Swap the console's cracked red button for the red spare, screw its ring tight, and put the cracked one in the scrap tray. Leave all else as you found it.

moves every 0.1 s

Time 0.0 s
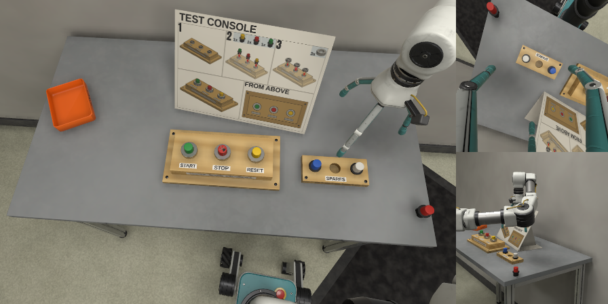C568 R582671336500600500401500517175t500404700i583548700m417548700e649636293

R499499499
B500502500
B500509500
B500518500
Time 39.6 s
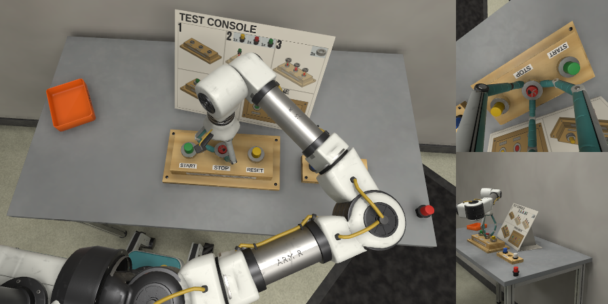C568 R496701332500600500456500590040t500474698i523513699m478514698e562642273

hold
hold
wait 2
R498493499
R498487499
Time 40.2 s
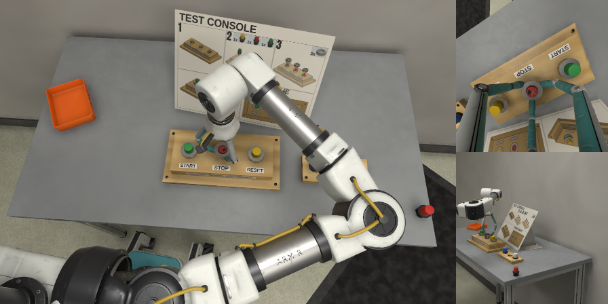C568 R496701332500600500453500589040t500474698i523513698m477514698e561642274

R498479499
R499474498
R501467492
R504464482
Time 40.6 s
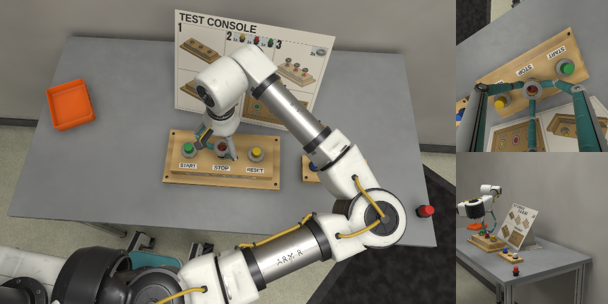C568 R496694331500600500453500589039t500474698i523513698m478514698e561639274

R508472465500504500500
R512483448500509500500
R516494435500514500500t500531490i458477480m542474480
R518502429500517500500
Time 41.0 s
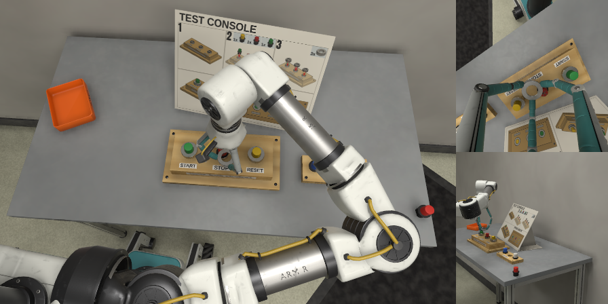C568 R500687318500600500460499592039t500474698i523513698m478514698e565638263

R517512430499518500500
R515523435499519500500
R511537451499518500500
R506548467499517499500
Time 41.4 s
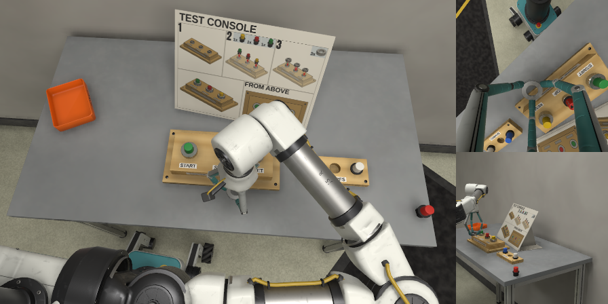C568 R506693298500600501479499598039t500474698i523513698m478513698e568641239

R502553483499513500500
R500551492499510500500
R499543496500506500500
R499534497
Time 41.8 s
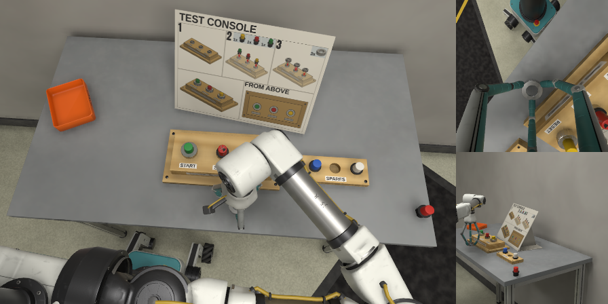C568 R506709294500600500491500600039t500474698i523513698m478513698e567644231

R499525499
R499518499
hold
R499505499
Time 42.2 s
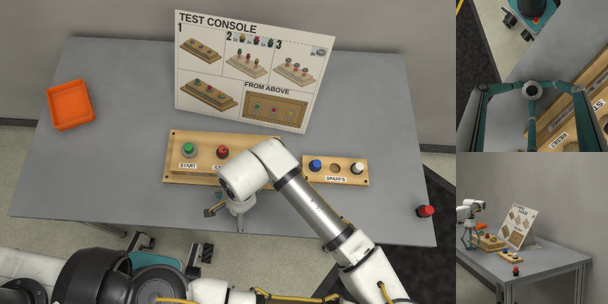C568 R507716294500600500492500600039t500474698i523513698m478513698e567644230

hold
hold
hold
Rt500516496i477488492m522486492
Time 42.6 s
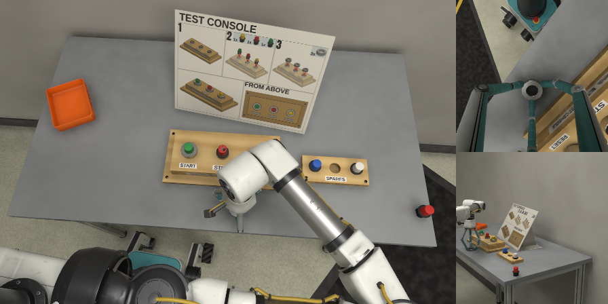C568 R507717294500600500492500600039t500474698i523513698m477513698e567644229

Rt500501500i500500501m500500501
Rt500499500i501500500m499500500
Rt500499500i501501500m499501500
Rt500499500i501501500m499501500
Rt500498500i502501500m498501500
Rt500493500i506504500m494503500
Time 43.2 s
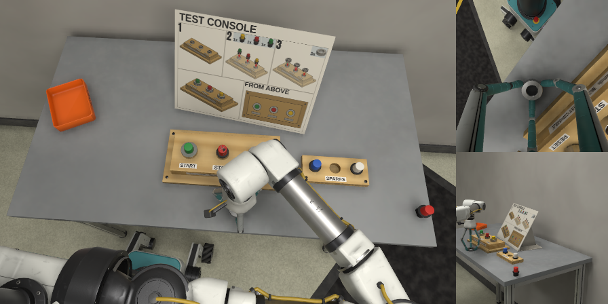C568 R507717294500600500492500600046t500471698i525515699m475515699e567644229

Rt500493501
Rt500496501i504502500
hold
R498498500
R498497500
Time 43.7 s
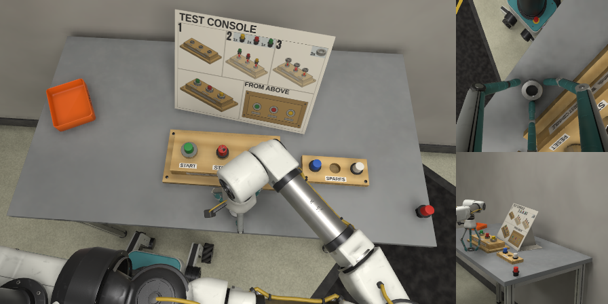C568 R507717294500600500492500600058t500464699i531518699m469518699e567644230

R498492500
R499484499
R499474499
R499463499
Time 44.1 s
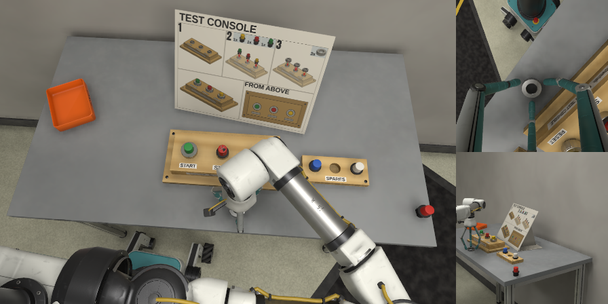C568 R507713294500600500492500600058t500465699i531518699m469518699e567644230

R498452502
R497443506
R494443517
R489450533
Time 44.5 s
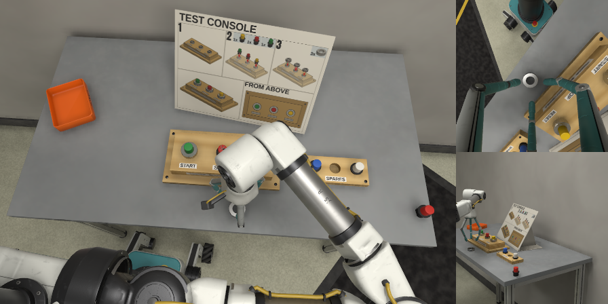C568 R506698296500600501492499600058t500465699i531518699m469518699e568642235

R485463549e499488565
R482477560
R481486565
R480492565
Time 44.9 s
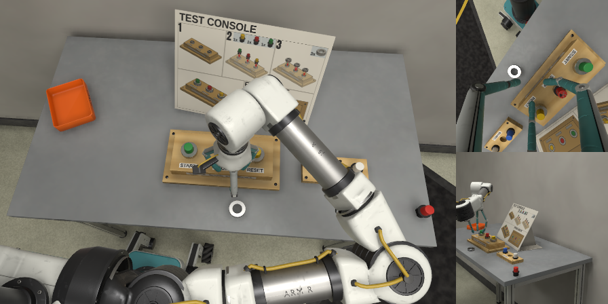C568 R502689313499600500492500600058t500465699i531518699m469518699e566639257

R482500559
R485512548
R489521534
R493527519
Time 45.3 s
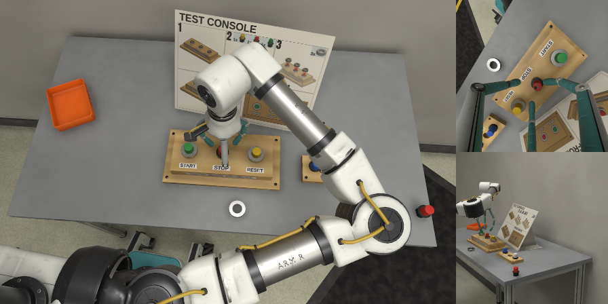C568 R497691329500600499492501600058t500465699i531518699m469518699e562639273

R496527509
R498523503e503506494
R498516500
hold
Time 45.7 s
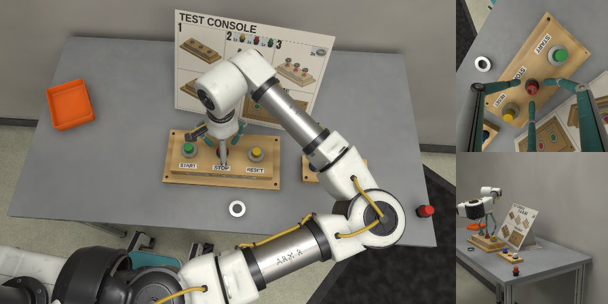C568 R496699332500600500492500600058t500465699i531518699m469518699e561641274

hold
R499500499
hold
hold
Rt500505500i496498500m504498500
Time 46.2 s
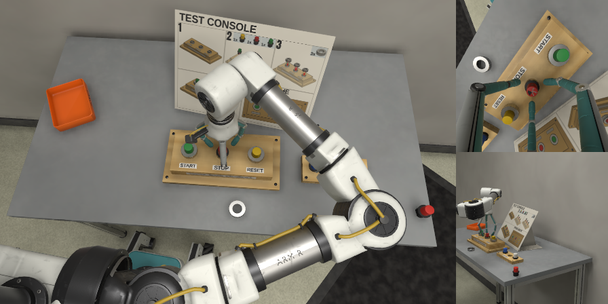C568 R496700332500600500492500600058t500465699i531518699m469518699e562641274

Rt500510500i491495500m509495500
Rt500511500i490494500m510494500
Rt500511500i490494500m510494500
Rt500511500i490495500m510495500
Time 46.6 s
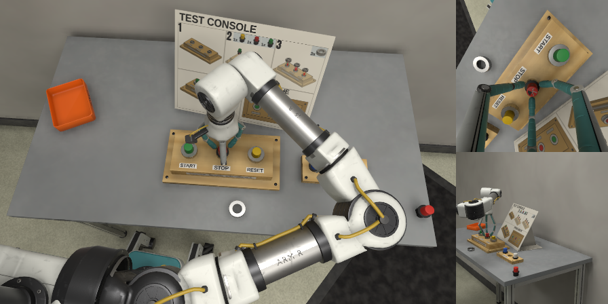C568 R496700332500600500492500600034t500477699i520512699m480512699e562641274

Rt500511500i490495500m510495500
Rt500502499i497498499m503498499
Rt500506498i492495497m508495497
Rt500511496i486491494m514491494
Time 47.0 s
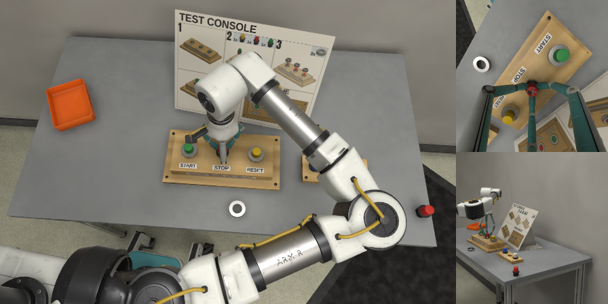C568 R496700332500600500492500600021t500483699i515509699m485509699e562641274

Rt500513496i484491494m516491494
R499496499
R499491499
R499484499
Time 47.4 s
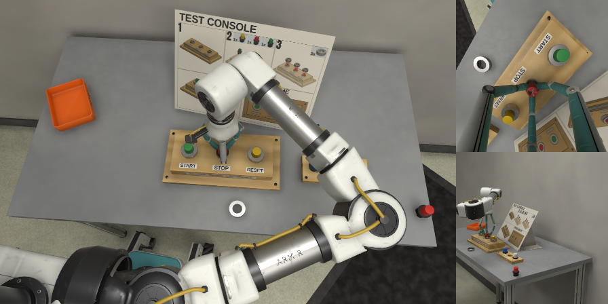C568 R496699332500600500492500600020t500485699i514509699m486508699e561641274

R498478499t500511496i485490494
R497470500
R494462501
R483461504500502500500
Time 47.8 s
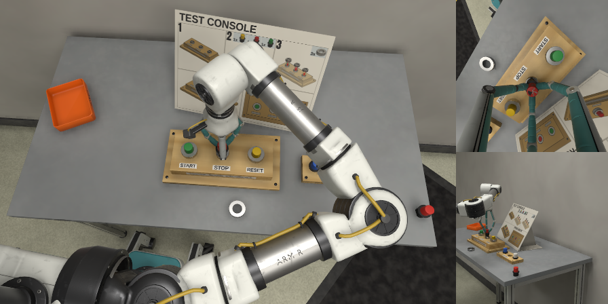C568 R496691332500600500492500600020t500485698i514508699m486509699e561638275

R465466508500504500500
R448477512500506500500e476485546
R436487516500508499500e469484554
R431494517500509499500
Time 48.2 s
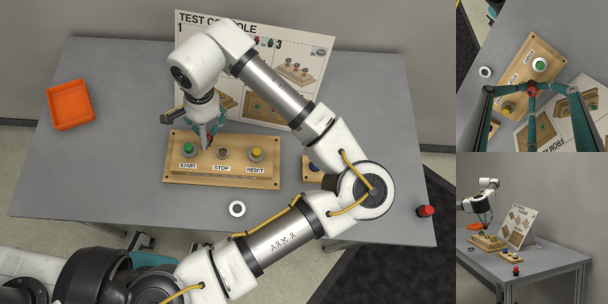C568 R483683335500600500498500600019t500485698i514508699m486509699e554633288

R428498517500510500500
R427500517500511500500
R427500518500512501500
R428500519500512501500e450490547
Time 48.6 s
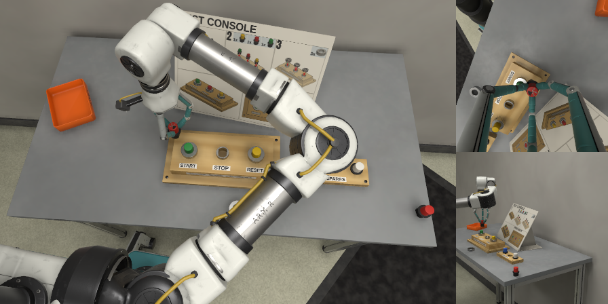C568 R461683341501600500509500600019t500485698i514508699m486508699e539630306

R429500520501513500500
R429500522501513500500
R429500524501513500500
R430500526501513501500
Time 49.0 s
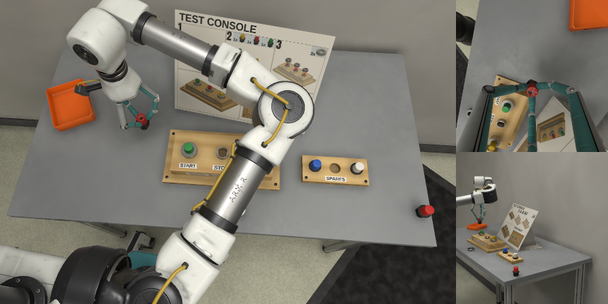C568 R439683348501600499523500597019t500485698i514508699m486508699e521626320

R431500528501513501500
R431499529501513501500
R432499530501513500500i484491494m515490494
R432499530501513500500
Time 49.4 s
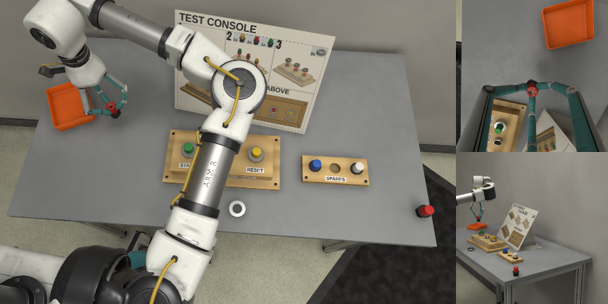C568 R418683357500600499536501593019t500485698i514508699m486508699e501625330

R432499530501513500500
R432499530501512500500
R432499530501511501500
R433502529501511501500
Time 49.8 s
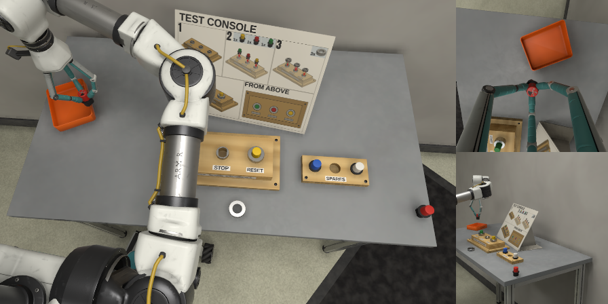C568 R397683367501600499548501588019t500485698i514509699m486508699e478624334

R435506528501510501500
R443515525501508500500
R454525520502506500500
R468533514502504500500
